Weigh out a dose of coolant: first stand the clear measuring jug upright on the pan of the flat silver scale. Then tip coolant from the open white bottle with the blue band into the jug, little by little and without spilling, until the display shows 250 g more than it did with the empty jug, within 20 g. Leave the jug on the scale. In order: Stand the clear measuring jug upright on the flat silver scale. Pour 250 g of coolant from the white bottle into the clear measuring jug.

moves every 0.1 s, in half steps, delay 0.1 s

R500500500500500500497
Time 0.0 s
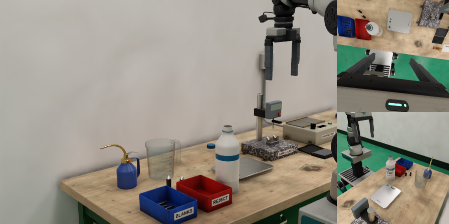C513 R598567660500600500579500561128e621512576

R491506504501496502500
R477516508503490505494
R455530515503482511500
R432544521506474516493
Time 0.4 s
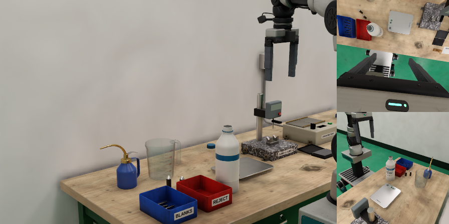C513 R596568660498600501577501563119e621512576

R412554527507468520500
R399560531510464523492
R394562534510460525500
R391562535512458526493
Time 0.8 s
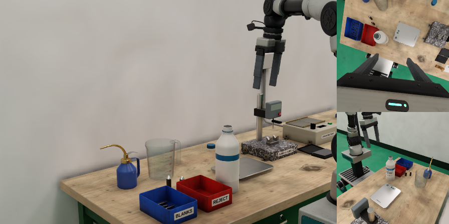C513 R582577665487599504564506577104e619512579

R389562535511458528500
R389562535511458528493
R390562533511460528500
R392564534511460528493
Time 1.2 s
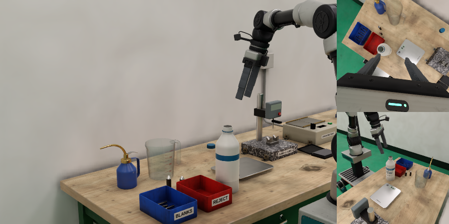C513 R563587671471596504542509590090e616515585

R392566534511458528500
R393566536511458528492
R393566536511458528500
R393566536511458528493
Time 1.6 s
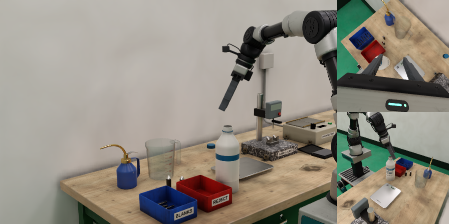C513 R545599676456590500518508598075e612519595

R394564534511460528500
R394564532511460528494
R393562530512460526500
R393562528510460525496
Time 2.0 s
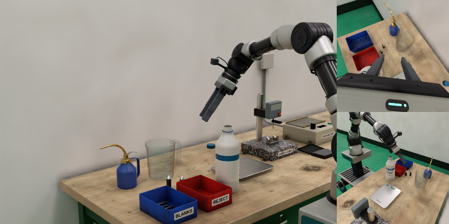C513 R528609682444583493493503600062e607528609

R399564523508466523500
R407566515507472520500
R422560506507482514500
R438554500504490509500
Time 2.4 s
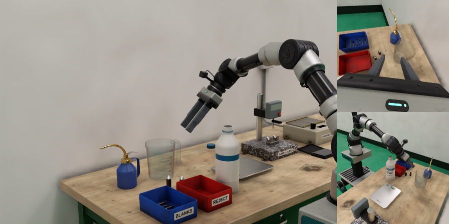C513 R511620685436576485473497596058e602542622

R459538499503496505500
R480522499
R492508500
hold
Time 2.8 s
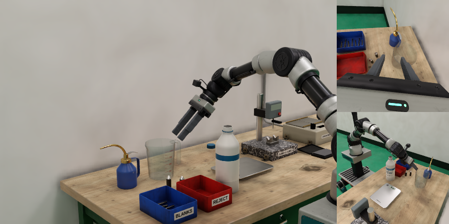C513 R504626685435574484470495595058e598549626

hold
R490510499
R478522496500498500500
R462540494
R452554494
